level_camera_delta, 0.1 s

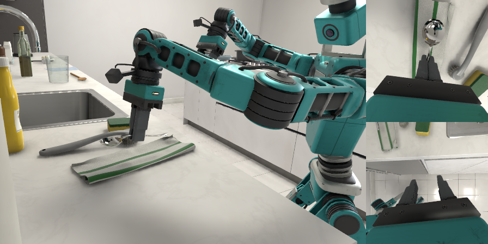R 65 125 1020, -39 87 -32, -63 0 78, 51. L -98 235 635, -14 98 -11, -62 0 78, 6. Camera 1210, 1 30 95, 100 -4 0

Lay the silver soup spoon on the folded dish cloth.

R500500500 L500501500500500500498
